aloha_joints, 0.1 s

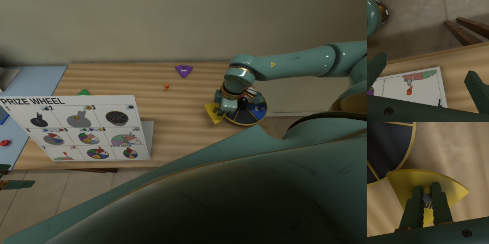R joints 67 72 -85 140 -143 99 -18, 295 -274 116, 0 0 -100, -84 54 0, 13. L joints 15 89 -27 112 108 -88 1, 352 471 126, 0 -1 -100, 74 67 0, 110. Torso joints 353. Base. Camera 117 -24 568, 39 -17 -90, -40 -91 0
[0.271, 1.554, -0.476, 1.950, 1.889, -1.531, 0.012, 1.00, 1.163, 1.259, -1.479, 2.438, -2.502, 1.720, -0.322, 0.11, 0.353, 0.000, 0.000, 0.000]

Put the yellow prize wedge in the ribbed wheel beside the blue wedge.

[0.271, 1.553, -0.475, 1.950, 1.888, -1.532, 0.014, 1.00, 1.091, 1.452, -1.431, 2.437, -2.430, 1.618, -0.115, 0.00, 0.353, 0.000, 0.000, 0.000]
